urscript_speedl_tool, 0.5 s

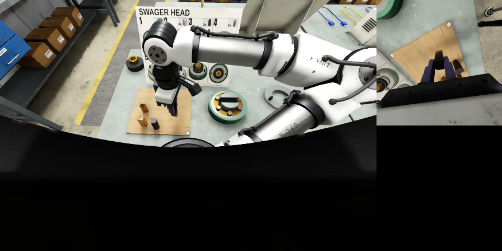R -56 381 271, 0 100 0, -25 0 -97, 22. Base. Head 0 63. Camera 483, 0 89 45, 100 0 0

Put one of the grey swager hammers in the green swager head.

speedl(in_tool([0.066, -0.039, -0.008, 0.00, 0.01, -0.62]), a=5)
rq_move(221)
set_base([0.000, 0.000, 0.000])
set_head([0.00, 0.00])
